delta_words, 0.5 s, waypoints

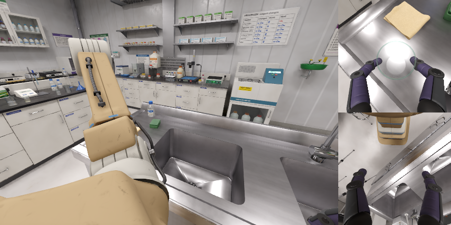R 234 212 25, 0 100 0, -32 0 95, 126, tips 0 -74 146, 0 74 147. L -291 447 585, -20 76 61, 95 0 30, 65, tips 0 44 146, 0 -37 146. Camera 517, 0 42 91, 100 0 0

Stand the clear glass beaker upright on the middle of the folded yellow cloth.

R right 0 tipaway 0 L left 1 up 10 close 15t500482498i500524495
